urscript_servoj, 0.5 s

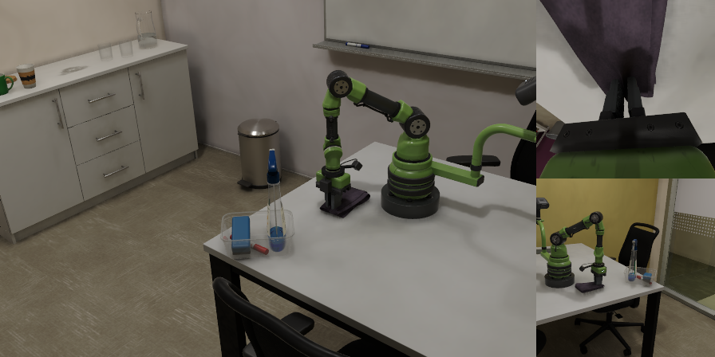R joints 43 53 128 1 -1 137, 176 -164 32, 0 0 -100, 0 100 0, 10. Camera 1471 820 960, -64 -62 -46, -67 74 -6
servoj([0.7514, 0.9238, 2.2374, 0.0174, -0.0205, 2.3859])
rq_move(227)

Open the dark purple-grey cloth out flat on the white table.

servoj([0.7473, 0.9246, 2.2359, 0.0154, -0.0214, 2.3914])
rq_move(163)
